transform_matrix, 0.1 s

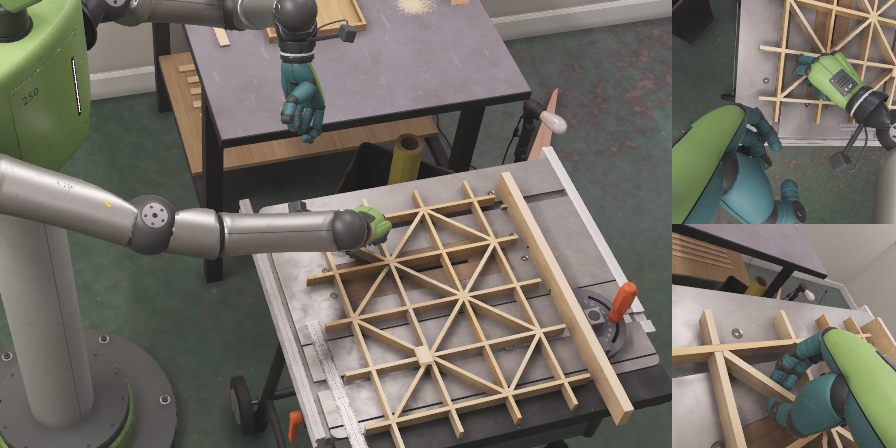R 602 216 21, 0 8 -100, 1 100 8, 14, tips 15 32 124, 24 62 125, 7 62 125, -10 42 58, -22 41 52. L 462 215 240, 16 -89 -44, -29 -46 84, 19, tips 17 -23 106, 17 -71 107, 6 -43 74, -10 -40 66, -21 -39 59. Camera 999 -1004 1636, -22 60 -77, 90 44 8
right matrix: -1.000 0.006 -0.002 0.602 0.006 0.997 0.077 0.216 0.002 0.077 -0.997 0.021; gripper: 0.014; thumb: 0.015 0.032 0.124; index: 0.024 0.062 0.125; middle: 0.007 0.062 0.125; ring: -0.010 0.042 0.058; little: -0.022 0.041 0.052
left matrix: 0.943 -0.294 0.155 0.462 0.001 -0.464 -0.886 0.215 0.332 0.836 -0.437 0.240; gripper: 0.019; thumb: 0.017 -0.023 0.106; index: 0.017 -0.071 0.107; middle: 0.006 -0.043 0.074; ring: -0.010 -0.040 0.066; little: -0.021 -0.039 0.059

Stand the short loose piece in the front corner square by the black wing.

right matrix: -1.000 0.006 -0.002 0.602 0.006 0.997 0.077 0.216 0.002 0.077 -0.997 0.022; gripper: 0.016; index: 0.023 0.063 0.125; middle: 0.006 0.063 0.125; ring: -0.010 0.041 0.064; little: -0.022 0.041 0.056
left gripper: 0.020; little: -0.021 -0.040 0.059
